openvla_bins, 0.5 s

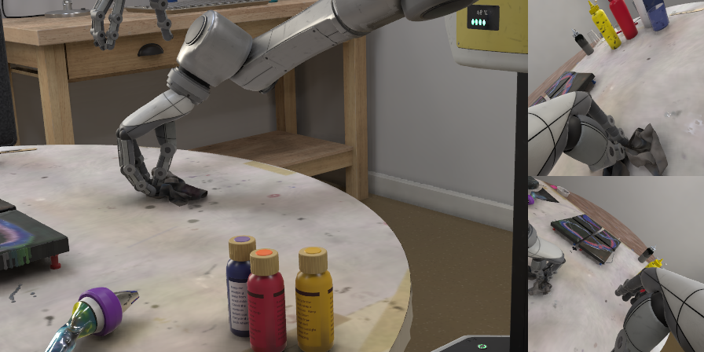R -211 -235 1440, 5 96 26, -78 20 -59, 104, tips 9 -10 133, 25 112 135, 7 113 135, -11 113 131. L -169 12 1273, 5 96 26, 99 -8 13, 0, tips 17 -43 134, 26 -56 136, 5 -53 136, -11 -52 131. Camera 357, -5 -96 -26

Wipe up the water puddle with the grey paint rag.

128 128 128 128 128 128 255 128 128 128 128 128 128 128 128 128 128 128 128 120 126 138 128 128 128 1 128 128 128 128 128 128 128 128 128 128 128 128
